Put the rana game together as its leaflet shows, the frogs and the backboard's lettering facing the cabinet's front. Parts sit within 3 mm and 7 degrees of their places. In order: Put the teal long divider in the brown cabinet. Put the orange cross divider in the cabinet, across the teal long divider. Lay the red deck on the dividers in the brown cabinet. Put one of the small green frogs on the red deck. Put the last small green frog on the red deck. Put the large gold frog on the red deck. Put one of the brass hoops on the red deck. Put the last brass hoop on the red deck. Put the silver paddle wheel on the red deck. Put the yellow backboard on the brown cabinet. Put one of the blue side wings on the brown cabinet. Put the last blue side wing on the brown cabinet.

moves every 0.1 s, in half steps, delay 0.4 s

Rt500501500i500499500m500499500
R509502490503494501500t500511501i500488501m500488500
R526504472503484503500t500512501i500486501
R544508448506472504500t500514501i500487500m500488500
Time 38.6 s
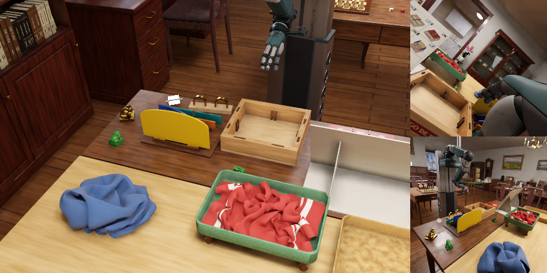C538 R554695600481588456457453423096t515488623i521606624m504606625e544599591

R560512424509462507500t500512500i500488500m500488500
R575514414511456511500t500512500i500488500m500488500
R585514418512454513500t500512500i500488500m500488500
R595518427512454514500t500511500i500488500m500488500
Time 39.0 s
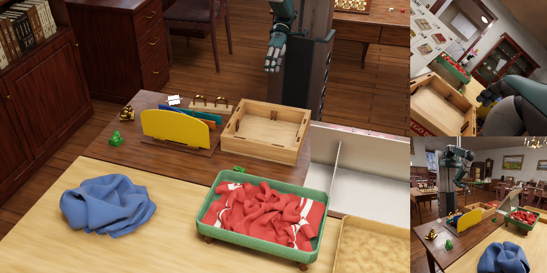C538 R557696597484589457463454419080t515499624i521593625m504595625e548597589

R604522432512454514500t500510500i500488500m500488500
R609524432510454515500t500509500i500488500m500488500
R608522430510456515500t500510500i500495500m500493500
R608520430509460516500t500508500i500496500m500494500
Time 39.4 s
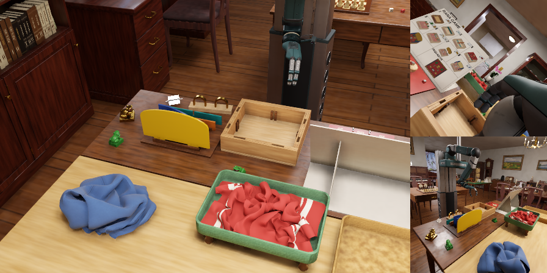C538 R572699580489591460493459409050t515514625i521578625m504580625e567588582

R609518432509462516500t500504500
R609520432507462517500t500503499i500496499m500498499
R610522430508464519500t501511497i500492498m500496499
R604522432505468517500t500501500i500501500m500499500
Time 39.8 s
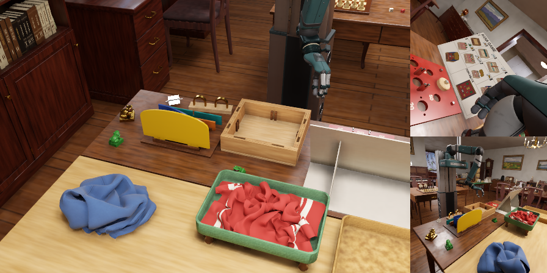C538 R594704565490593463527467409026t515525625i521566626m504567625e588581580

R594520440504470516500i500503501
R577516456503476514500
R556512469504484509500m500501500
R534506482502490506500
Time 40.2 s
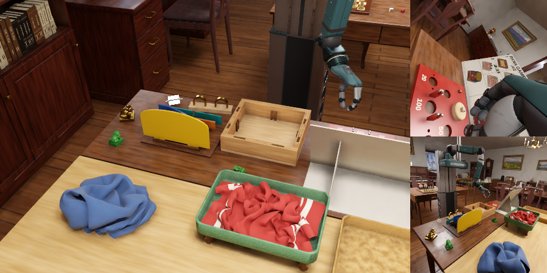C538 R615709551487593465553477419013t516533623i521560624m504563625e603577583

R514502492
hold
hold
hold
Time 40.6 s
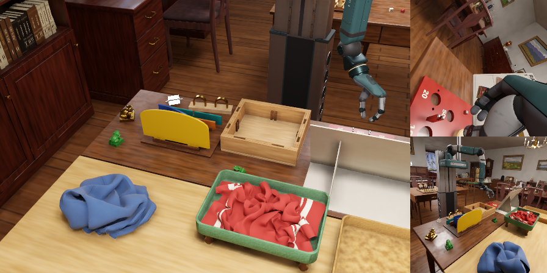C538 R629712542484592465566484427019t515530624i521564626m504564625e612578586

B500500495
B500500486
R500500500 B500500476
B500500467
R498500501 B500500458
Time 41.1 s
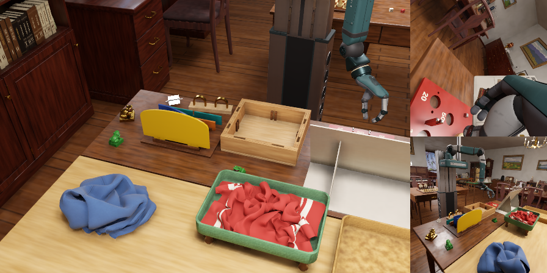C538 R630712541484592465567485428019t515530624i521564626m504564625e613579586

B500500449
R497500499 B500500442
R497500499 B500500436
B500500430
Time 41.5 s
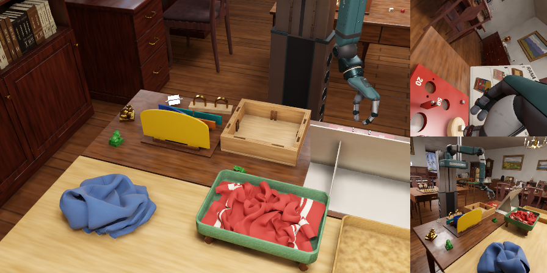C538 R619712538481592467562485423019t515530624i521564626m504564625e607579585

B500500424
B500500419
R498500501 B500500417
B500500415
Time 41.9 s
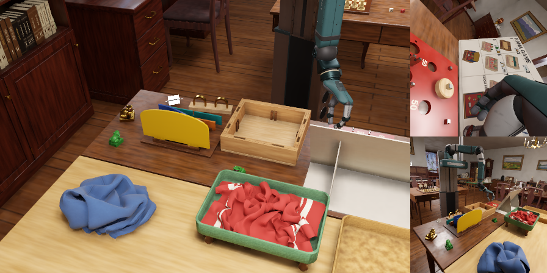C538 R595712535476592470548485414019t515530624i521564626m504564625e592579583

B500500414
B500500413
B500500414
B500500417
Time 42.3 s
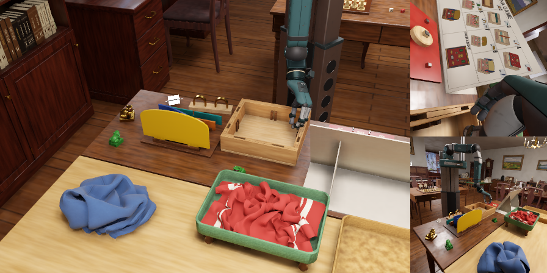C538 R562712538469592477527485405019t515530624i521564626m504564625e570579585

B500500420
B500500425
B500500430
B500500436
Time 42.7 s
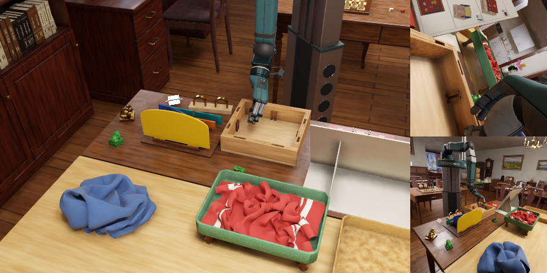C538 R528712549465592485502485401019t515530624i521564626m504564625e548579592

B500500443
R500498500 B500500451
B500500459
R502500499 B500500468
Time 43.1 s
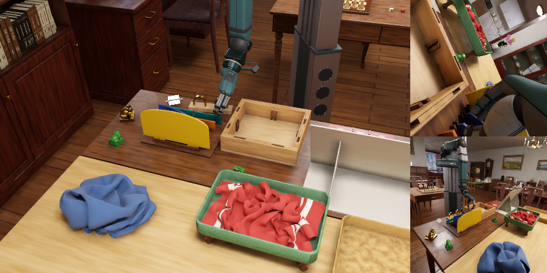C538 R502712565462592493481485403019t515530624i521564626m504564625e530579603

B500500477
B500500487
hold
hold
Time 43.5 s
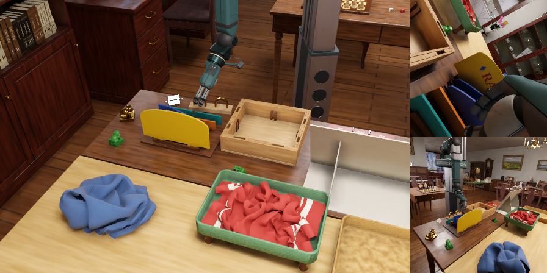C538 R487712578462592498468485406019t515530624i521564626m504564625e519579613

hold
R494514507500502500500 B500500500
R489526511500504500500
R486532514
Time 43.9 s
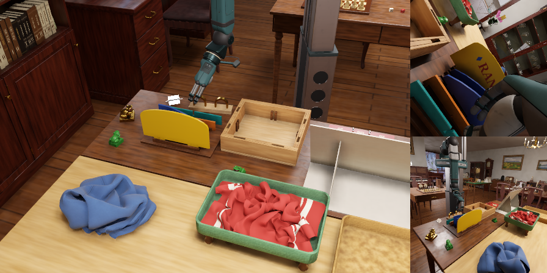C538 R484712581462592499465485407019t515530624i521564626m504564625e517579616

R487526512500504500500
R492516507
hold
hold
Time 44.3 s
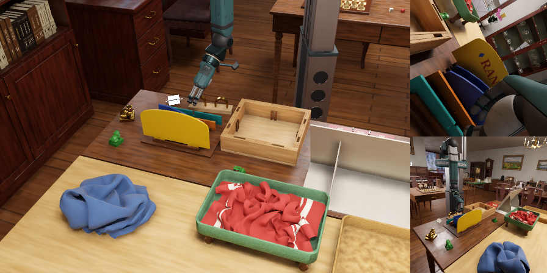C538 R483716582462592500464485408019t515530624i521564626m504564625e516581617

hold
R494520500501498502500
R487540499502498504500
R482550499
R480544497501502502500
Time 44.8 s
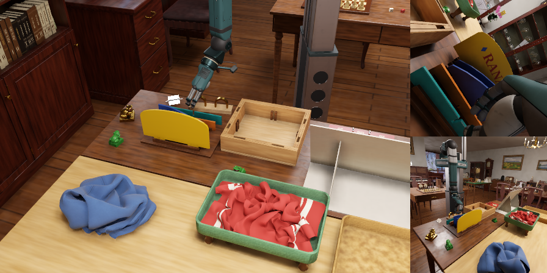C538 R481719583462592500463485409019t515530624i521564626m504564625e515585618

R487528499
hold
hold
hold
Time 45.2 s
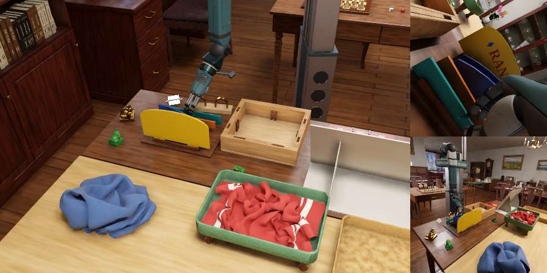C538 R479725583460592501463485408019t515530624i521564626m504564625e515592619

Rt500505500i500494500m500495500
hold
Rt500505500i500494500m500495500
Rt500505500i500494500m500495500
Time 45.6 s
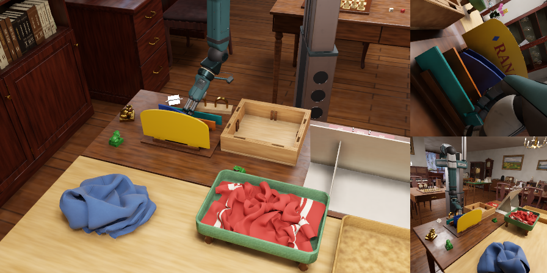C538 R477729583460592501463485408019t515530624i521564626m504564625e515596620

Rt500504500i500494500m500495500
Rt500504500i500493499m500495500
Rt500500499i500498499m500497500
Rt501508497i499494497m500498498
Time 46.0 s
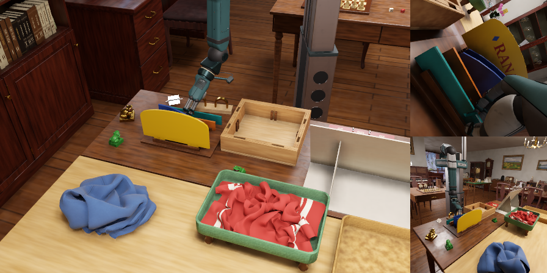C538 R477729583460592501463485408009t515535624i521558626m504559625e515596620

Rt501516494i499489495m500496497
Rt502521492i499485494m500494497
R501500502
Rm501494497
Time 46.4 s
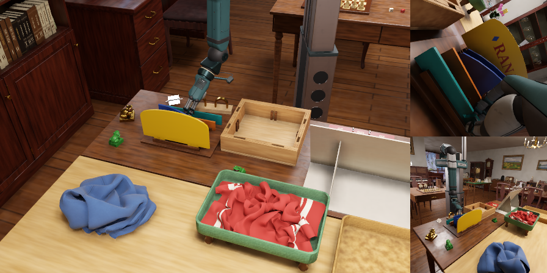C538 R477729583460592501463485408004t515536624i521554626m504555626e515596620

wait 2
R501486502
R501470502
R501460502
R500460500
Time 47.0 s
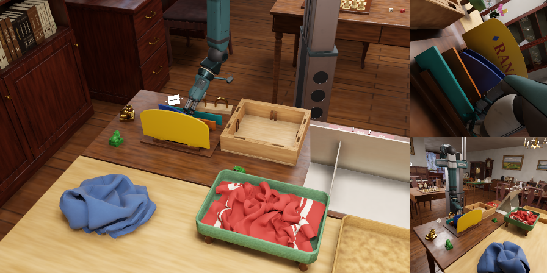C538 R477729583460592501463485408001t516539624i523554626m505555625e515596620

R497464499
R497470499
R498480501
hold
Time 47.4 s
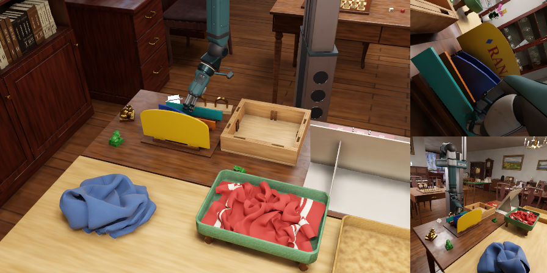C538 R477723583460592501463485408001t516538624i523553626m505555625e514591619

hold
hold
R508486488500498500500
R515470474498494501500
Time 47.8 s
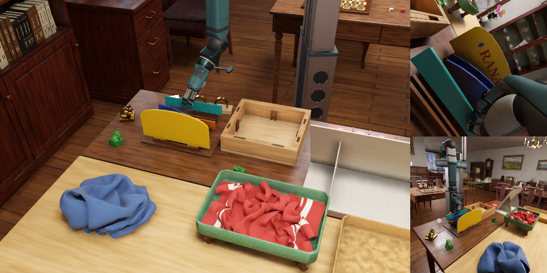C538 R477718583460592501463485408001t516538624i523553626m505555625e514585619

R521448457498490501500
R527434444499488503500
R533426428499484503500
R541428421498484501500
R545438415498482501500
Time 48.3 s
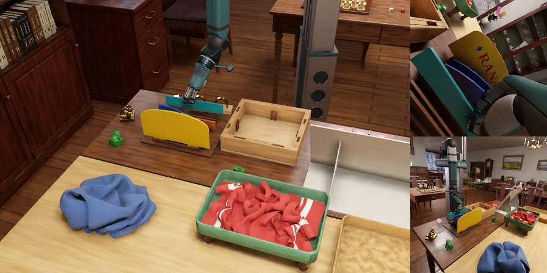C538 R478715581460592500465484408001t516538624i523553626m505555625e515582618

R546448410497482503500t503519492i497485493
R545452408497482503500
R544456411497484503500
R544468411496484502500
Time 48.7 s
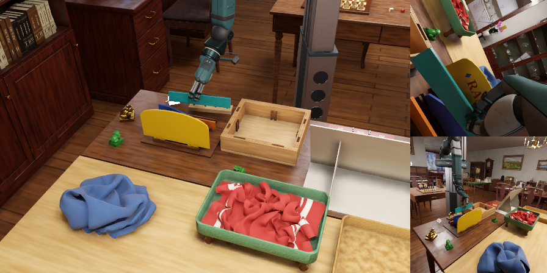C538 R485701567459591495474483405001t516538624i523553626m505555625e522570613

R541482414498486501500
R532492431498488501500
R524494453498492501500
R514496477498496501500
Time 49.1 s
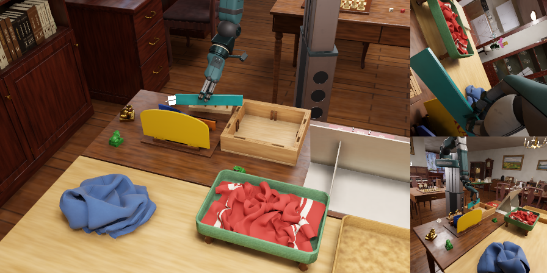C538 R493690549458590488487481403001t516538624i524552625m505555625e530563608

hold
R502500499
Rt504520492m500493497
hold
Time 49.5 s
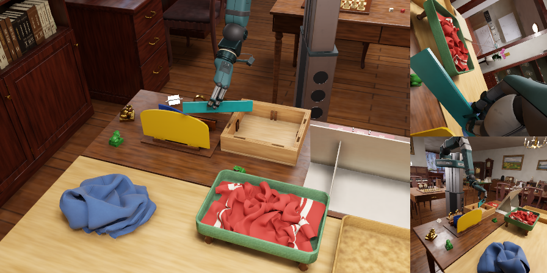C538 R500688534458589484495480402001t516538624i524552625m505555625e536565604

B495500497
B485500491
B473500484
B463501478
B453501472
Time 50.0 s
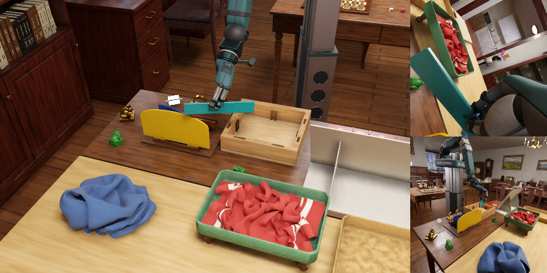C538 R500688533458589483496480402001t516538624i524552625m505555625e537565604

B445502468
B439502464
R501498502 B434502461
B431503460
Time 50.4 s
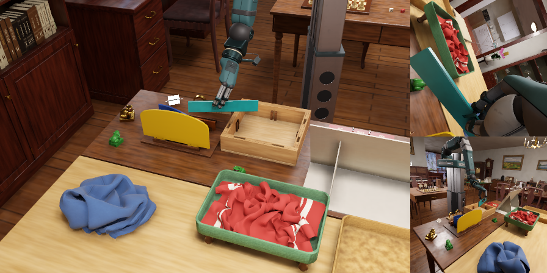C538 R504688536457589485492479402001t516538624i524552625m505555625e543565606

B429503458
B430503459
Rt505520492i495485493 B432502462
B436502463
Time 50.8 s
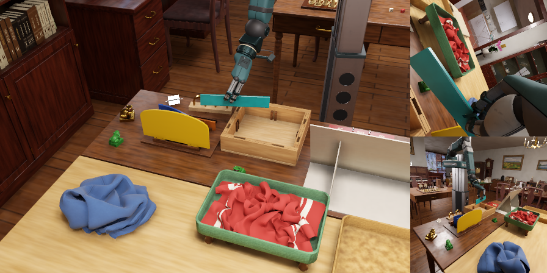C538 R515688543456589489482479404001t516538624i524552625m505555625e560565608

B443502466
Rt505521492i501487495m500496498 B451502470
B460501477
R497502499 B470501484
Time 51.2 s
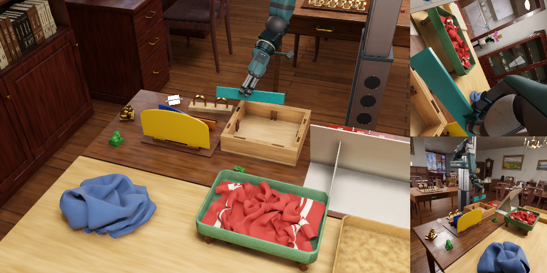C538 R528688551455589495471479407001t516538624i523552625m505555625e581565610

R501500497t501519492i499484493 B481501490
B492500496
hold
hold
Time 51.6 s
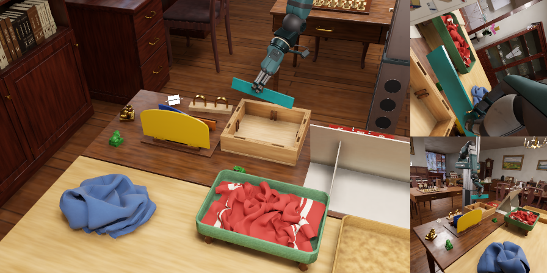C538 R538688555455589499463479410000t518539624i521554626m504553624e596565609

hold
hold
R504522500t500519492 B500500500
R504550500498500501500
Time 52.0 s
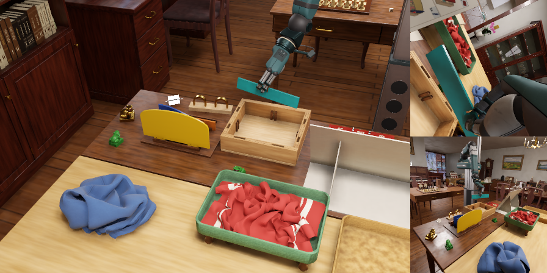C538 R541688555455589499461479410000t518539624i520554626m504553624e600565608

R508580499496500502500
R509592496
R509584496
R506560498498500501500
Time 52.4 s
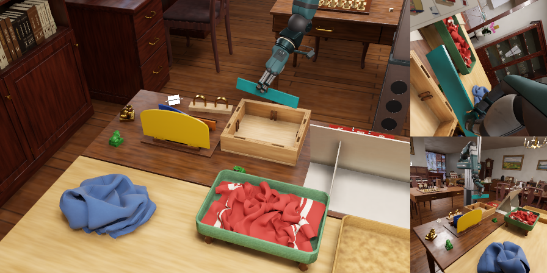C538 R541689555455589499461479410000t518539624i520554626m504553624e599566608

R504532498
Rt499519492
hold
hold
